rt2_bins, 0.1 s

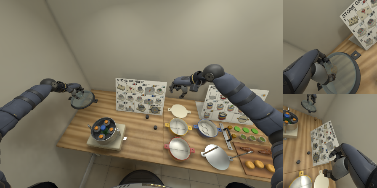R 531 -199 376, 0 0 -100, 70 71 0, 27, tips 14 18 124, 15 75 126, 6 44 74, -10 40 66, -22 39 60. L 627 444 249, 0 0 -100, -96 28 0, 19, tips 15 -24 124, 15 -70 125, 6 -45 63, -10 -43 56, -22 -42 51. Base. Head 0 49. Camera 129 0 833, 66 0 -75, 0 -100 0

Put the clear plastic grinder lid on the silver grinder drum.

0 128 128 128 128 128 128 183 128 128 128 128 128 128 128 128 128 128 128 128 128 128 128 123 124 128 128 128 128 245 128 128 128 128 128 128 128 128 128 128 128 128 128 128 128 128 128 128 128 128
